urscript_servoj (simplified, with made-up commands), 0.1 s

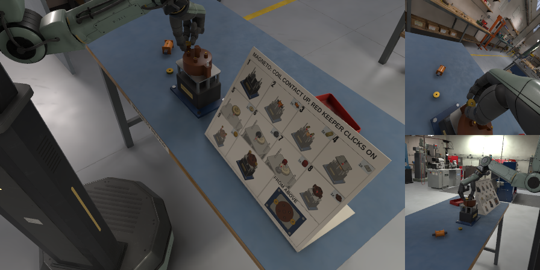R joints 67 -2 111 28 -85 -48, 344 -345 186, 0 0 -100, 96 -26 0, 17, tips 20 39 148, 31 75 149, 8 77 149, -14 49 71. Torso joints 830. Base. Camera -461 -545 738, 63 12 -77, 17 -99 -2
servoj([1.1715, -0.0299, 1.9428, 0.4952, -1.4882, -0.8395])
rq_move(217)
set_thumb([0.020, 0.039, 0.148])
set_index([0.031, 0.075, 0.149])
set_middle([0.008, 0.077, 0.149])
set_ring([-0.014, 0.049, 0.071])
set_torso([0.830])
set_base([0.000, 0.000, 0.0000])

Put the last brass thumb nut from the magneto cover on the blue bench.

servoj([1.1823, -0.0101, 1.9220, 0.5265, -1.5247, -0.9061])
rq_move(249)
set_thumb([0.021, 0.051, 0.145])
set_index([0.030, 0.069, 0.148])
set_middle([0.008, 0.072, 0.148])
set_ring([-0.014, 0.050, 0.068])
set_base([0.000, 0.000, 0.0001])
